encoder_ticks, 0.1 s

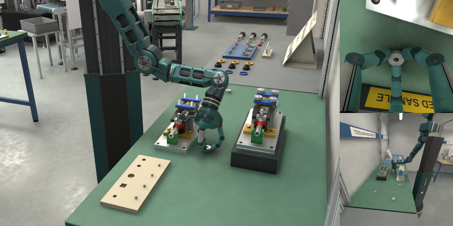R joints -67 20 64 -37 -98 -70, 289 325 17, 0 0 -100, -73 69 0, 20, tips 0 -19 152, 16 9 152, -15 9 151. Torso joints 837. Base. Camera 1401 36 699, -89 12 -43, 15 99 -2
1283,2274,2773,1621,935,1255,20,0,-19,152,16,9,152,-15,9,151,837,0,0,2048

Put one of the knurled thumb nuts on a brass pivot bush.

1279,2223,2940,1608,876,1218,5,0,1,141,-10,-6,135,8,-5,135,837,0,0,2048
